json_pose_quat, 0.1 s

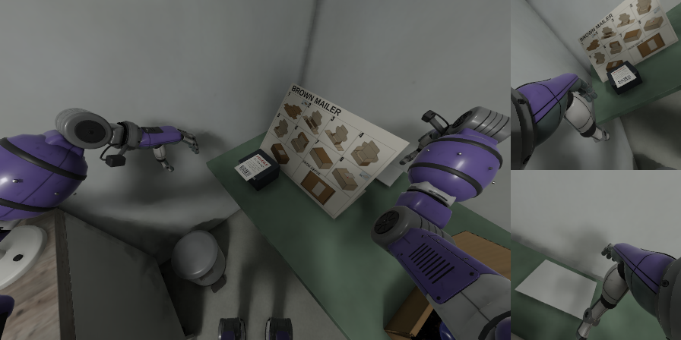R 544 -523 961, 17 14 -98, 63 -78 0, 96, tips 15 -35 108, 21 127 109, 4 128 110, -12 129 106. L 486 218 996, 12 -12 -99, -70 70 -17, 73, tips 15 -3 124, 21 -91 125, 4 -91 125, -12 -91 122. Base. Head 0 51. Camera 134 0 1370, 63 0 -77, 0 -100 0
{"right": {"position": [0.544, -0.523, 0.961], "rotation": [0.037, -0.937, -0.330, -0.105], "gripper": 0.096, "thumb": [0.015, -0.035, 0.108], "index": [0.021, 0.127, 0.109], "middle": [0.004, 0.128, 0.110], "ring": [-0.012, 0.129, 0.106]}, "left": {"position": [0.486, 0.218, 0.996], "rotation": [0.033, -0.381, 0.921, -0.077], "gripper": 0.073, "thumb": [0.015, -0.003, 0.124], "index": [0.021, -0.091, 0.125], "middle": [0.004, -0.091, 0.125], "ring": [-0.012, -0.091, 0.122]}, "base": [0.000, 0.000, 0.000], "head": [0.000, 0.884]}

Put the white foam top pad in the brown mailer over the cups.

{"right": {"position": [0.543, -0.533, 0.921], "rotation": [0.036, -0.937, -0.330, -0.106], "thumb": [0.015, -0.032, 0.111], "index": [0.021, 0.124, 0.111], "middle": [0.004, 0.126, 0.112], "ring": [-0.012, 0.125, 0.109]}, "left": {"thumb": [0.015, -0.002, 0.124]}}
